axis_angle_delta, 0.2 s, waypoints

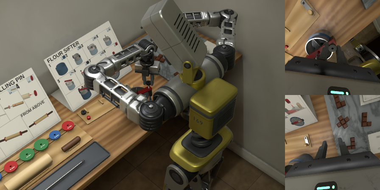R 465 -251 191, 34 -3 -94, -7 -100 0, 36. L 340 -49 167, -1 0 -100, -85 -52 1, 25. Base. Camera -673 900 1475, 53 -47 -71, -71 -71 -6

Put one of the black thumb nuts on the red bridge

right position: 0.0 0.0 0.0
left position: 0.0 0.1 -0.3; rotation: -0.15 -0.41 -0.90 0.1; gripper: 0.0
base: 0.0 0.0 0.0
